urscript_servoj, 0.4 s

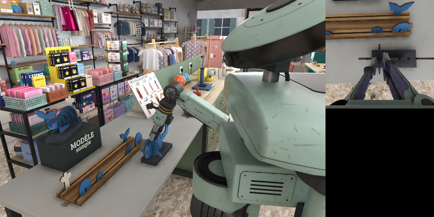R joints 119 85 -61 106 -89 96 4, 468 -470 135, 38 -13 -91, -31 -95 0, 14. Torso joints 621. Base. Camera 305 430 586, 12 -94 -33, -99 -13 -1
servoj([2.0762, 1.4758, -1.0645, 1.8462, -1.5561, 1.6678, 0.0675])
rq_move(225)
set_torso([0.621])
set_base([0.000, 0.000, 0.0000])

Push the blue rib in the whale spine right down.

servoj([2.0753, 1.4831, -1.0565, 1.8404, -1.5486, 1.6734, 0.0666])
